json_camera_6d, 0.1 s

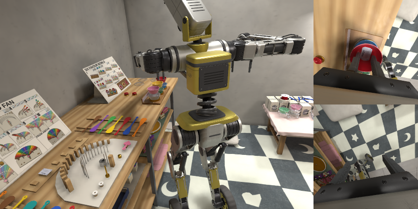R 573 -233 1273, 10 90 43, 91 9 -39, 95. L 35 -205 1495, 9 90 42, 96 3 -27, 31. Base. Camera 552, -9 -90 -43
{"right": {"position": [0.573, -0.233, 1.273], "rotation": [0.393, -0.431, 0.812, 0.915, 0.091, -0.394], "gripper": 0.095}, "left": {"position": [0.035, -0.205, 1.495], "rotation": [0.255, -0.433, 0.864, 0.962, 0.027, -0.270], "gripper": 0.031}, "base": [0.000, 0.000, 0.000]}

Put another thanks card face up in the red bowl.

{"right": {"position": [0.573, -0.233, 1.273], "rotation": [0.393, -0.431, 0.812, 0.915, 0.091, -0.394], "gripper": 0.095}, "left": {"position": [0.025, -0.230, 1.473], "rotation": [0.230, -0.434, 0.871, 0.969, 0.016, -0.247], "gripper": 0.031}, "base": [0.000, 0.000, 0.000]}
